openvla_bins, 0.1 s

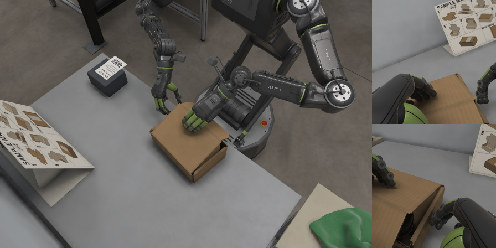R -48 -67 1155, 45 71 55, -67 67 -32, 46, tips 15 16 124, 22 76 125, 6 77 125, -10 40 66, -21 39 60. L 26 -27 1068, -35 38 85, 66 -54 52, 69, tips 15 -6 125, 21 -88 126, 4 -91 125, -12 -96 122, -27 -89 109. Base. Camera 1801, -2 -53 -85

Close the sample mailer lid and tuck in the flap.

124 129 122 127 132 136 160 128 128 128 128 128 128 128 128 128 128 128 128 128 128 128 128 128 128 128 128 128 182 128 129 128 128 127 128 128 128 128 128 128 128 128 128 128 128 128 128
